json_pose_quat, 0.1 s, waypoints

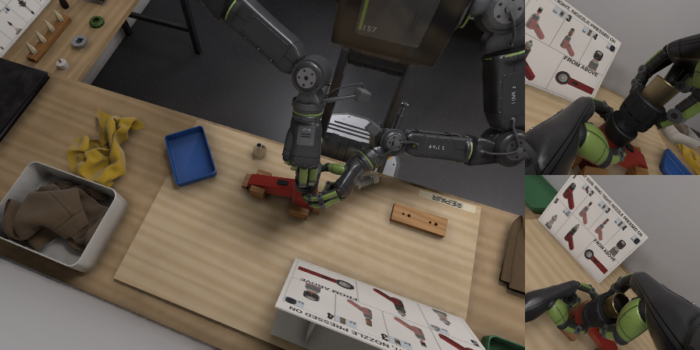R 493 -77 219, 0 0 -100, 97 23 0, 48, tips 14 13 124, 24 77 126, 7 75 125, -10 43 56, -22 42 51. L 490 -68 130, 25 -90 -34, -96 -27 0, 52, tips 15 -15 125, 24 -82 126, 7 -84 125, -10 -43 56, -22 -42 51. Camera 857 -14 962, -38 -19 -91, -36 93 -4
{"right": {"position": [0.493, -0.077, 0.219], "rotation": [0.001, -0.620, -0.785, 0.002], "gripper": 0.048, "thumb": [0.014, 0.013, 0.124], "index": [0.024, 0.077, 0.126], "middle": [0.007, 0.075, 0.125], "ring": [-0.010, 0.043, 0.056], "little": [-0.022, 0.042, 0.051]}, "left": {"position": [0.490, -0.068, 0.130], "rotation": [0.348, 0.654, -0.494, 0.456], "gripper": 0.052, "thumb": [0.015, -0.015, 0.125], "index": [0.024, -0.082, 0.126], "middle": [0.007, -0.084, 0.125], "ring": [-0.010, -0.043, 0.056], "little": [-0.022, -0.042, 0.051]}}

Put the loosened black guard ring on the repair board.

{"right": {"position": [0.494, -0.077, 0.250], "gripper": 0.033, "thumb": [0.015, 0.035, 0.120], "index": [0.022, 0.063, 0.123], "middle": [0.006, 0.063, 0.122], "ring": [-0.010, 0.042, 0.056], "little": [-0.021, 0.041, 0.051]}, "left": {"position": [0.490, -0.068, 0.129], "rotation": [0.345, 0.655, -0.493, 0.457], "gripper": 0.038, "thumb": [0.014, -0.036, 0.121], "index": [0.023, -0.072, 0.125], "middle": [0.007, -0.074, 0.123], "ring": [-0.011, -0.042, 0.056], "little": [-0.021, -0.041, 0.051]}}
